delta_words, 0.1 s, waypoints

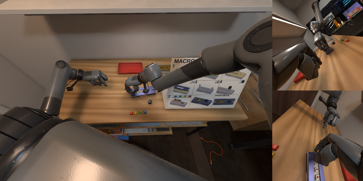R -26 555 368, 0 100 0, -94 0 34, 12, tips 17 33 123, 25 62 125, 6 60 124, -14 43 56. L -195 531 406, 53 85 6, -84 53 -10, 0, tips 23 -44 81, 23 -47 124, 6 -44 75, -13 -41 67. Head 22 56. Camera 597, 0 83 56, 100 0 0

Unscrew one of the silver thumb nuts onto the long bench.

R right 0 cw 1 open 1t500499500i500501500m500501500r500500500 L left 1 tipleft 1t500500500i500501500m500500501r500500500 E498500
